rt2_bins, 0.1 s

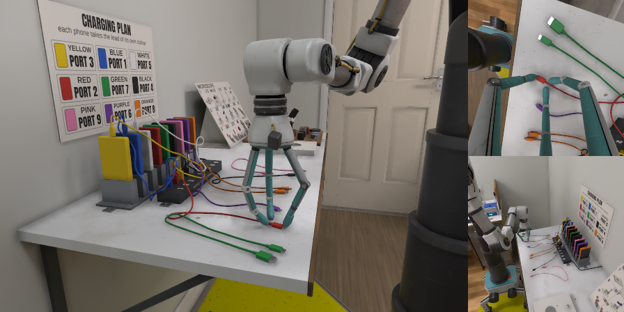R 316 16 18, -2 0 -100, 97 -24 -2, 25, tips 0 -31 200, 11 6 200, -12 6 200. Base. Camera 214 562 286, 30 -92 -25, -95 -30 -2

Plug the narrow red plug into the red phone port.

0 128 128 127 128 128 128 218 128 128 128 128 128 128 128 128 128 128 128 128
